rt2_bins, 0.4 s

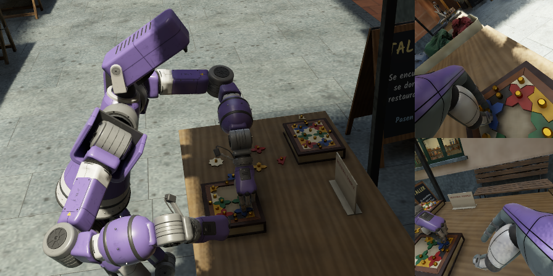R 336 -346 212, -5 71 -70, 100 6 0, 15, tips 15 26 124, 15 68 125, 6 44 74, -10 40 66. L 412 -95 73, 0 0 -100, -13 99 0, 2, tips 15 -34 124, 16 -56 126, 7 -45 63, -10 -43 56. Base. Camera 438 -1413 1135, -8 85 -51, 100 4 -9

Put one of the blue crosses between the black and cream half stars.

0 128 128 128 128 128 128 217 128 128 128 128 128 128 128 128 128 128 128 128 129 128 125 128 128 128 253 129 128 128 128 128 128 128 128 128 128 128 128 128 128 128
